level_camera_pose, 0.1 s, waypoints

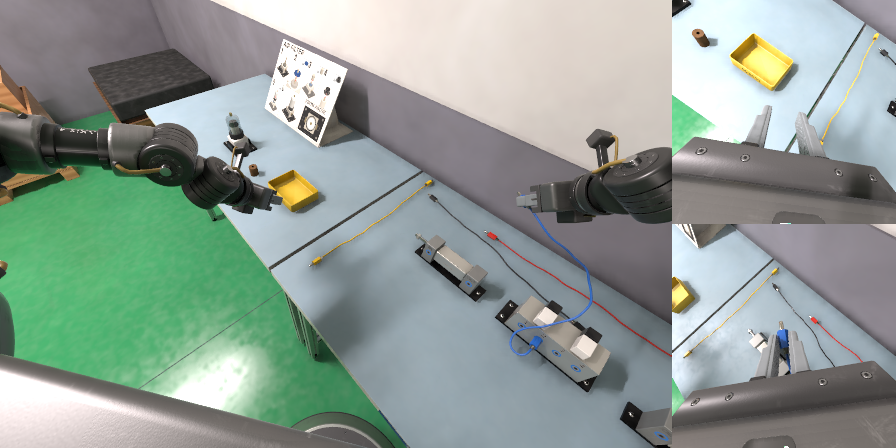R 386 400 403, -8 76 64, 99 0 12, 14. L -164 495 510, 29 75 59, 90 0 -44, 34. Base. Head 12 50. Camera 673, 0 76 65, 100 0 0
R596600351492576564599500512014 L459624377529575559590500456034 B500500500 E500500

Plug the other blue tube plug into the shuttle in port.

R577599357507577564599500490000 L459624378529575559590500456034 E495500
